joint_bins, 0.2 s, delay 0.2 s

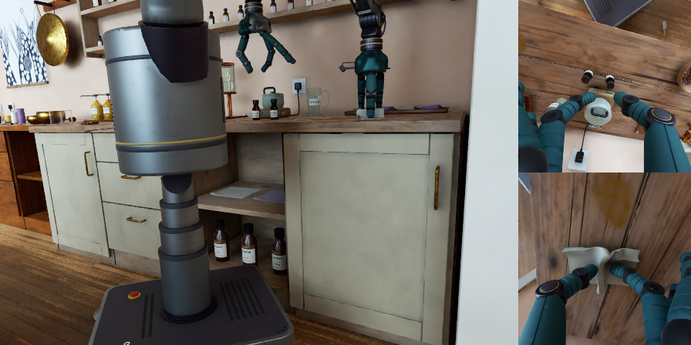R joints -19 72 -2 66 -23 51 -25, 783 95 928, -2 -2 -100, 51 86 -2, 26, tips 0 -31 231, 37 159 211, 0 24 233, -37 160 210. L joints 19 6 -12 127 -26 39 -44, 422 479 1147, 0 0 -100, -85 53 0, 39, tips 0 35 232, 37 -164 206, 0 -33 235, -37 -164 207. Torso joints 241. Camera -14 -1203 992, 24 95 -20, 97 -25 -5

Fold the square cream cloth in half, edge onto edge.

128 128 128 128 128 128 128 0 128 133 127 128 123 131 128 124 126 128 124 131 128 128 128 128 128 128 128 50 128 128 128 128 128 128 128 128 128 128 128 128 128
